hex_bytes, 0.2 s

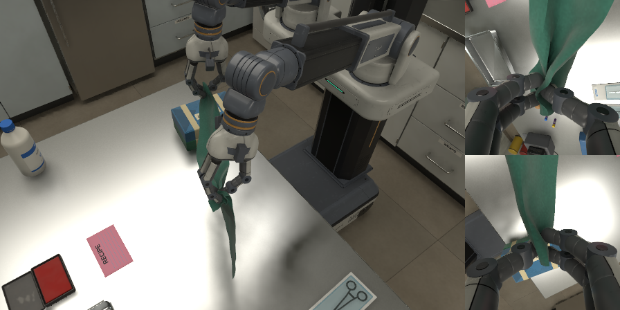R -68 626 720, -9 99 -9, -98 -11 -17, 0, tips 0 -6 143, 12 7 144, -12 7 144. L -25 631 427, -22 93 -30, 92 30 24, 0, tips 0 7 143, 12 -7 144, -12 -7 144. Camera 1810, 0 77 64, 100 0 0

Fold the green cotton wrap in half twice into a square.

7CA7FD8018137EC847FFF80080080080080080080080080084C7C782580D80C834FFF800800800800800800800800800
